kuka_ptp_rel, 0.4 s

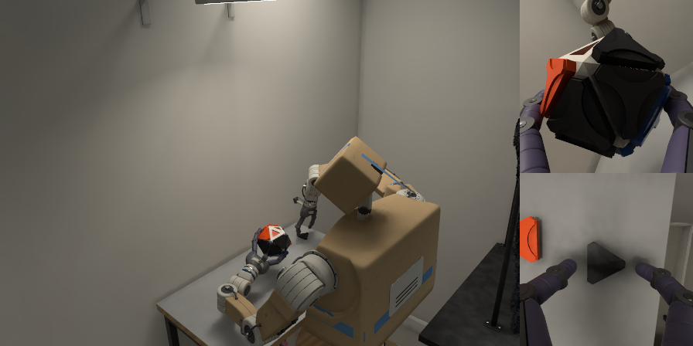R joints 105 31 -129 67 -54 13 -140, 550 -373 41, 24 -2 -97, -1 -100 2, 63, tips 0 -40 146, 0 40 146. L joints 31 -2 -11 65 -66 15 55, 456 -64 154, 20 -95 23, -72 -30 -62, 115, tips 0 65 148, 0 -67 148. Torso joints 467. Base. Camera -529 935 1020, 67 -64 -38, -71 -70 -5

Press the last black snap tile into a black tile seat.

R: PTP_REL {A1 -3.64, A2 0.51, A3 3.55, A4 -1.35, A5 -0.74, A6 -2.64, A7 -1.84}
R: GRIP(46.9)
R: SET_thumb({thumb_x 0.0, thumb_y 4.7, thumb_z 0.0})
R: SET_index({index_x 0.0, index_y -4.2, index_z 0.0})
L: PTP_REL {A1 -0.04, A2 -0.80, A3 1.68, A4 -0.46, A5 -1.42, A6 -1.17, A7 -0.93}
L: GRIP(100.4)
